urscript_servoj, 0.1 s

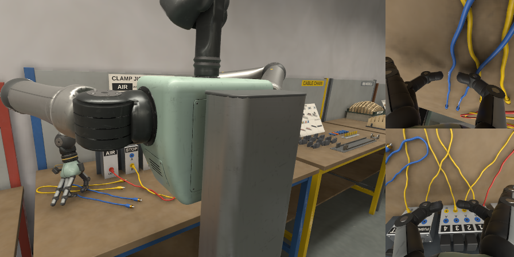R joints 127 58 -128 110 -76 12 47, 505 -358 179, 7 0 -100, -1 100 0, 24, tips 0 -22 129, 23 101 130, 0 20 131, -23 101 131. L joints 97 29 -127 72 -65 30 -96, 560 250 13, -25 -11 -96, 65 -76 -8, 24, tips 0 22 129, 23 -103 129, 0 -20 131, -23 -102 129. Torso joints 762. Base. Camera -389 336 527, 80 -55 -25, -56 -83 4
servoj([2.2106, 1.0166, -2.2261, 1.9236, -1.3190, 0.2097, 0.8247]) # right
rq_move(207) # right
set_thumb([0.000, -0.022, 0.129]) # right
set_index([0.023, 0.101, 0.130]) # right
set_middle([0.000, 0.020, 0.131]) # right
set_ring([-0.023, 0.101, 0.131]) # right
servoj([1.6869, 0.4999, -2.2184, 1.2556, -1.1364, 0.5265, -1.6709]) # left
rq_move(206) # left
set_thumb([0.000, 0.022, 0.129]) # left
set_index([0.023, -0.103, 0.129]) # left
set_middle([0.000, -0.020, 0.131]) # left
set_ring([-0.023, -0.102, 0.129]) # left
set_torso([0.762])
set_base([0.000, 0.000, 0.0000])

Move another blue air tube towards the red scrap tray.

set_thumb([0.000, -0.021, 0.129]) # right
set_index([0.023, 0.103, 0.130]) # right
set_ring([-0.023, 0.103, 0.129]) # right
servoj([1.6511, 0.5013, -2.1914, 1.2361, -1.1429, 0.5005, -1.6848]) # left
set_base([0.000, 0.000, 0.0003])
